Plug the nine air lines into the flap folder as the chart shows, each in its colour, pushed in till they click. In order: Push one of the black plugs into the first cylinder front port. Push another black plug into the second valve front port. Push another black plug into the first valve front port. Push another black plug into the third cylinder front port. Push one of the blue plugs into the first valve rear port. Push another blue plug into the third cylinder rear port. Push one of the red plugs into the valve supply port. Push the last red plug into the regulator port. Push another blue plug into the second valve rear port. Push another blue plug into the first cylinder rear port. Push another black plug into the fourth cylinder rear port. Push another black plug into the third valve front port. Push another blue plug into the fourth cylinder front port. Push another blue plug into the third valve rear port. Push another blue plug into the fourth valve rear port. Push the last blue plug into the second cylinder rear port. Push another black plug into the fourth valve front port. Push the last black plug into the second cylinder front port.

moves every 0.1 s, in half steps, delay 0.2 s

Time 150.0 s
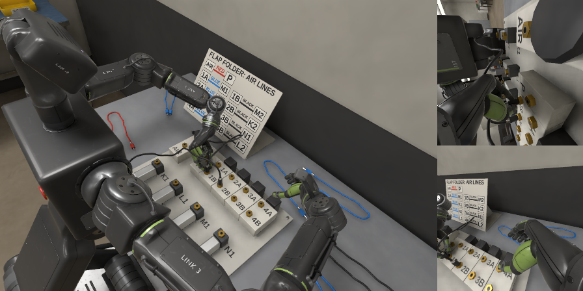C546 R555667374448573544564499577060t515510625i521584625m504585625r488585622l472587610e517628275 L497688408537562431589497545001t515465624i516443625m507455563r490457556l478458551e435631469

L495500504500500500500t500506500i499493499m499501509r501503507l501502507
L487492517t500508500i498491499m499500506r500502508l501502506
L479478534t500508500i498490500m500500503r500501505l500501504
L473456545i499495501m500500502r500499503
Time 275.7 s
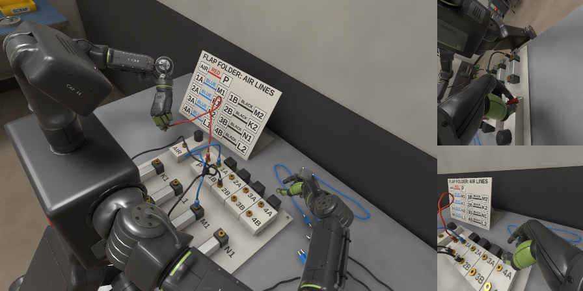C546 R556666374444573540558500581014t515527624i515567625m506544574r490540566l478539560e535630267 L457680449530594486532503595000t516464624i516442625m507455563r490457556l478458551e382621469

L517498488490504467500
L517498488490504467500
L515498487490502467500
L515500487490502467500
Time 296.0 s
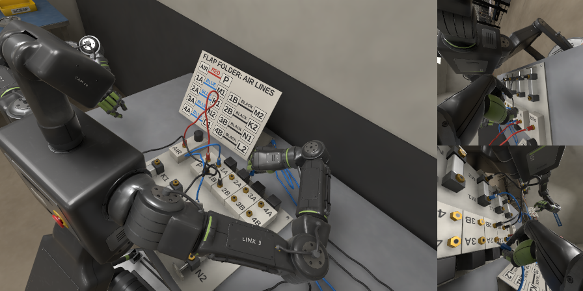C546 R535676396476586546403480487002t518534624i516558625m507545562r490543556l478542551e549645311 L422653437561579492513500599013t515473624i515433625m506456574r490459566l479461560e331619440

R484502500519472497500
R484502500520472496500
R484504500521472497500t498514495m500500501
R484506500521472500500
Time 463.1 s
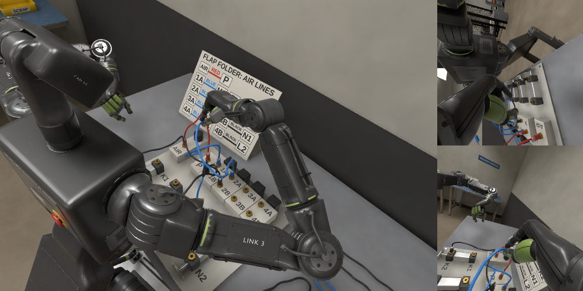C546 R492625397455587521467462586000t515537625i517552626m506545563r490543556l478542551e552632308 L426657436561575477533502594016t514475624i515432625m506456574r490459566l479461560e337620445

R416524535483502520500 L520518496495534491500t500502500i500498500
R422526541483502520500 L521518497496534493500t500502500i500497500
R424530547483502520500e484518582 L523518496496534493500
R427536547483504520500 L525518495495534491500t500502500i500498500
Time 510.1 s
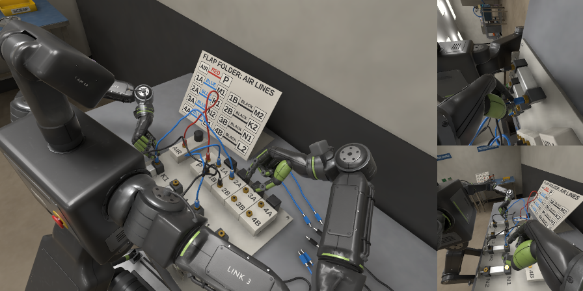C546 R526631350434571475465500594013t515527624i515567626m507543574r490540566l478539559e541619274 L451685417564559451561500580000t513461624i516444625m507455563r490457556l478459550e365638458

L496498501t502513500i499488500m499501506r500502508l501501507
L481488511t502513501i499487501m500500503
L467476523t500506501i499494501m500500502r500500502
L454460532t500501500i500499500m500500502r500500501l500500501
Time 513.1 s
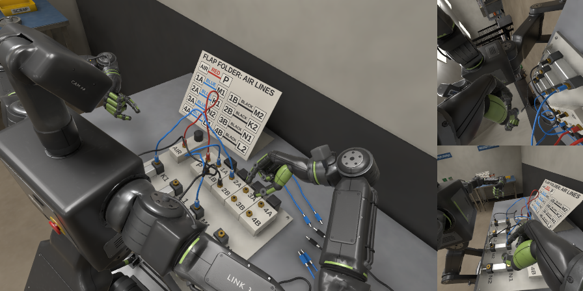C546 R526630344434571475465501594013t515527624i515567626m507543574r490540566l478539559e541618268 L434648426584531456546500589015t515474624i515432625m506457574r490460566l479461560e339625441

B457461500
B460465500
L499502508 B466471500
B475478500
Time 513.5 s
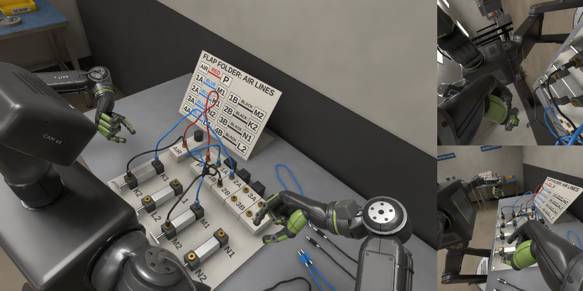C546 R529631316434571476465500594013t515527624i515567626m507543574r490540566l478539559e543618244 L437647398584532456546499589015t515474624i515432625m506457574r490460566l479461560e341625417

B486487500
hold
hold
hold
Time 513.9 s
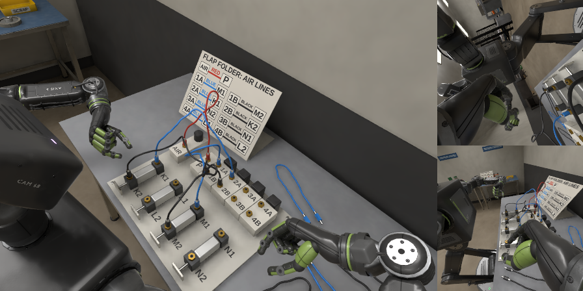C546 R529630303434571476465500594013t515527624i515567626m507543574r490540566l478539559e545619229 L437647386584532457546499589015t515474624i515432625m506457574r490460566l479461560e342625401

hold
hold
hold
hold
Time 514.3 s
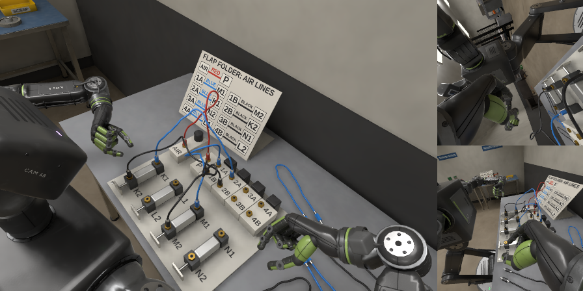C546 R530630306434571475465500594013t515527624i515567626m507543574r490540566l478539559e544619229 L437648388584532456546500589015t515474624i515432625m506457574r490460566l479461560e342625402

hold
hold
L518500506501486502500
L538500507500470503500t500499500i500501500
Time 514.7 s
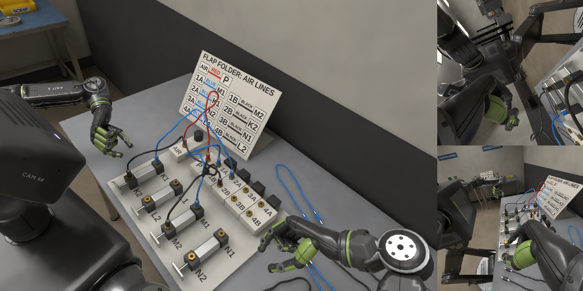C546 R530631305434571475465500594013t515527624i515567626m507543574r490540566l478539559e544619229 L438647387584532456546500589015t515474624i515432625m506457574r490460566l479461560e342625402

L545500506501466504500
L543502508501466504500
L545502509501464504500
L546502508501464504500
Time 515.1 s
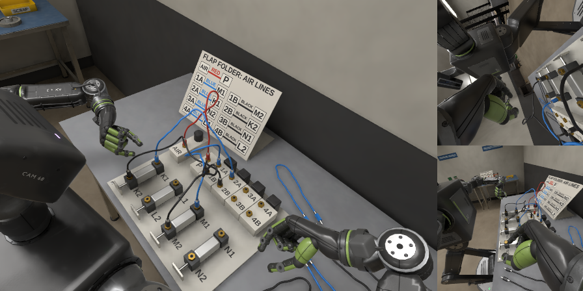C546 R530630305434571475465500594013t515527624i515567626m507543574r490540566l478539559e544619229 L446648389590534474528500596014t515473624i515433625m506457574r490460566l479461560e342625401

L546500508501464504500
L546500508501464504500
L546502508501464504500
L546502508501464504500t500499500i500501500
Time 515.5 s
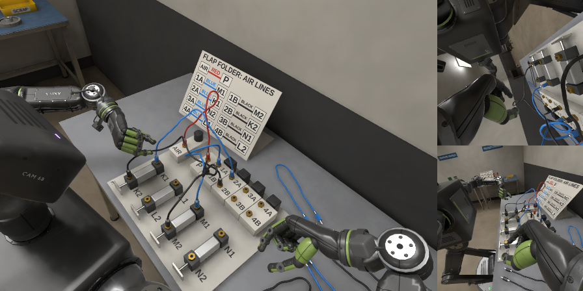C546 R530630305434571475465500594013t515527624i515567626m507543574r490540566l478539559e544619229 L458649393592538502498500600013t515473624i515433625m506457574r490460566l479461560e342625401

L548502506500464503500
L545504506501466502500
L535510501503474500500
L526516496504480499500
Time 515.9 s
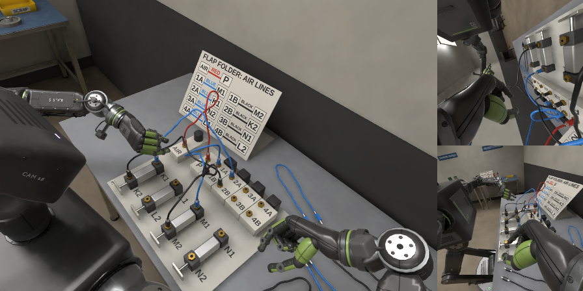C546 R530630305434571475465500594013t515527624i515567626m507543574r490540566l478539559e544619229 L467650395588541523475499597012t515472624i516434625m506457574r490460566l479461560e345625403

L520522496504482499500e520478514
L519522494504484499500
L515518493504488499500
L512516492503490500500
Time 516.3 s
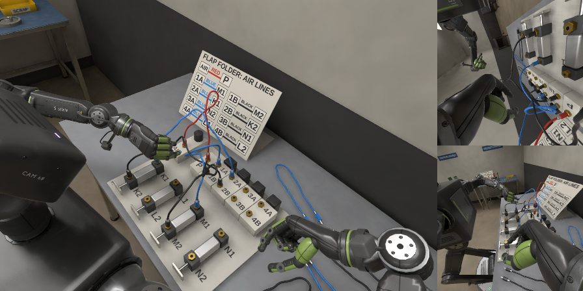C546 R530630305434571475465500594013t515527624i515567626m507543574r490540566l478539559e544618229 L473654396583540538460497591012t515472624i516434625m506457574r490460566l479461560e350623407

L510514494503492500500
L512514495503492500500
L511512498502490499500
L510512499502488499500
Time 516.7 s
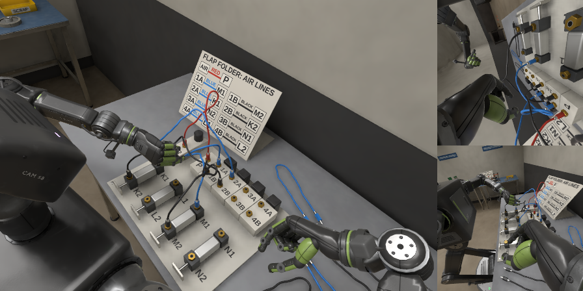C546 R530631305434571475465500594013t515527624i515567626m507543574r490540566l478539559e544618229 L476658395581539545454495588012t515472624i516434625m506457574r490460566l479461560e354622409

L511512498504488499500
L522524495507484499500
L536540493509474498500
L534548497506474498500e551610485
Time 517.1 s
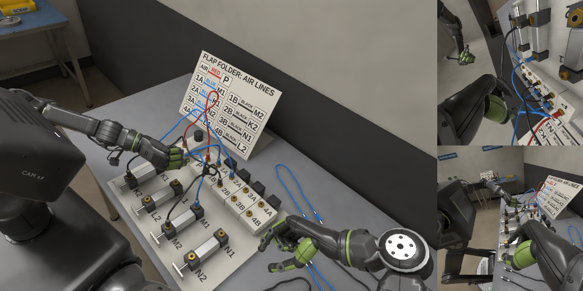C546 R530630305434571475465500594013t515527624i515567626m507543574r490540566l478539559e544618229 L480662394576537554444492583012t515472624i516434625m506457574r490460566l479461560e360636410

L526548499503482497500e532608467
L514552501503490497500e513596454
L504552505e499576453
L504548507e497554463
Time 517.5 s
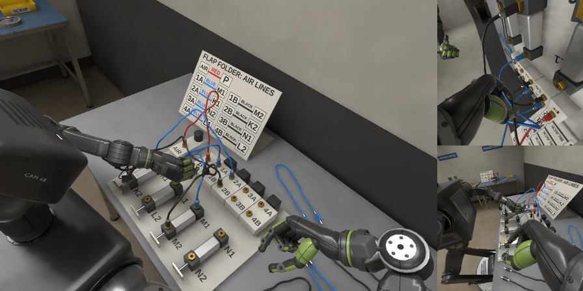C546 R530631305434571475465500594013t515527624i515567626m507543574r490540566l478539559e544619229 L486672394568535565434491574012t515472624i516434625m506457574r490460566l479461560e367654407

L509540511500500500500e502538472
L516528515e511528480
L520518520e518522487
L520510520
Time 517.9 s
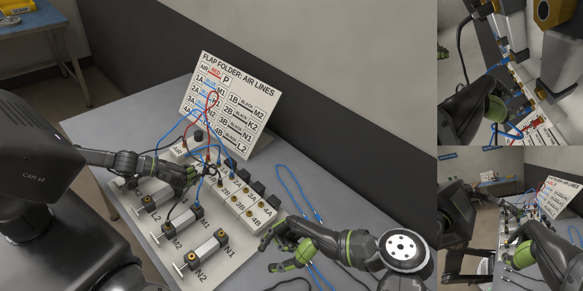C546 R530630305434571475465500594013t515527624i515567626m507543574r490540566l478539559e544619229 L488682396567534566433491573012t515472624i516434625m506457574r490460566l479461560e367667398

L518506518e519510497
L510502512
hold
hold
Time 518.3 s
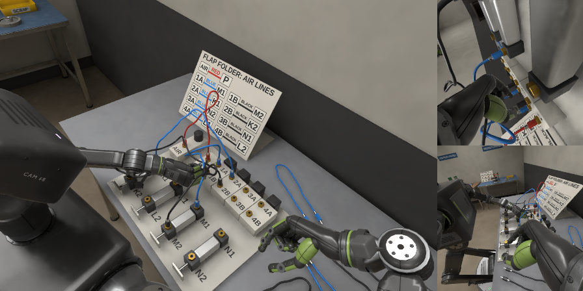C546 R530631305434571475465500594013t515527624i515567626m507543574r490540566l478539559e544619229 L493684401567534566433491573012t515472624i516434625m506457574r490460566l479461560e371670397

L497498500
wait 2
Le500488513
Le500476521
Le501472523
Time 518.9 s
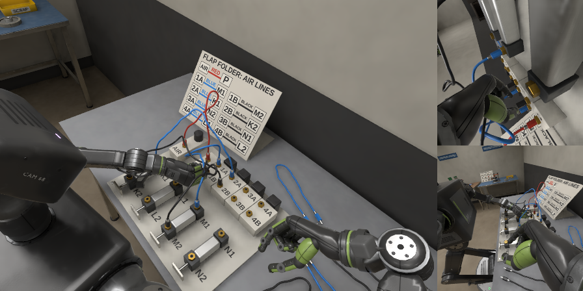C546 R530631305434571475465500594013t515527624i515567626m507543574r490540566l478539559e544619229 L493685401567534566433491573012t515472624i516434625m506457574r490460566l479461560e371670397

hold
hold
L502498506
L508496512
